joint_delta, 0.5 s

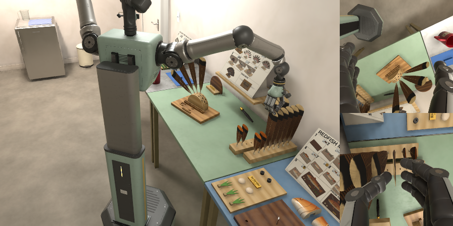R joints 17 118 -58 82 -61 26 -59, 187 -781 331, -13 -7 -99, -64 77 3, 15, tips 0 -17 145, 23 15 147, 0 15 146, -23 15 147. L joints 151 30 -128 106 -76 48 -17, 479 199 563, 0 0 -100, 99 16 0, 126, tips 0 76 145, 23 -74 147, 0 -74 147, -23 -74 147. Torso joints 945. Base. Camera -1193 -636 1120, 80 26 -54, 32 -95 1

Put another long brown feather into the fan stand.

R502491492500509492505499t500501500i500498500m500499500r500498500 B500500500
